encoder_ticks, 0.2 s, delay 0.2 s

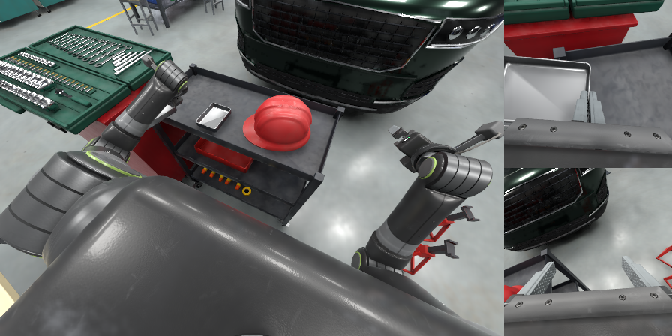R joints 23 6 130 -4 -94 25, 571 -237 936, 86 -7 -51, -22 -95 -23, 110. L joints 14 54 109 14 -108 76, 476 571 864, 21 63 -74, 95 -30 2, 2. Torso joints 608. Camera 115 31 1303, 45 22 -86, 44 -90 0
2311,2113,3532,2006,977,2332,110,2207,2657,3284,2212,817,2917,2,608

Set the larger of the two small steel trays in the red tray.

2311,2112,3529,2005,979,2332,110,1989,2678,3471,2199,850,2983,0,608
